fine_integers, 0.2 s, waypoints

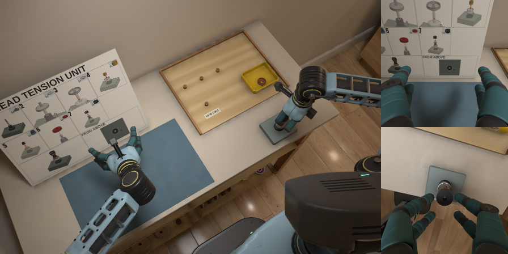R 353 -289 100, 0 0 -100, 25 -97 0, 34, tips 18 -25 131, 19 25 132, -19 25 131, -19 -25 131. L 530 222 151, 82 0 -57, 0 -100 0, 112, tips 19 66 131, 19 -66 131, -19 -66 131, -19 66 131. Base. Camera 109 214 1062, 36 -21 -91, -50 -86 0
35318,-28875,10033,-31143,-4025,-27,3438,1842,-2534,13113,1857,2523,13151,-1857,2503,13099,-1857,-2473,13079,53034,22215,15090,-27768,-32,-14601,11170,1855,6608,13105,1857,-6612,13102,-1857,-6611,13103,-1857,6613,13102,0,0,0

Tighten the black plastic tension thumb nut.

35971,-29915,10082,-28247,-13694,-6,3409,1842,-2523,13112,1857,2568,13146,-1857,2510,13093,-1857,-2441,13086,53046,22209,15087,-27768,-31,-14600,11170,1855,6608,13105,1857,-6612,13102,-1857,-6611,13103,-1857,6612,13102,0,0,0
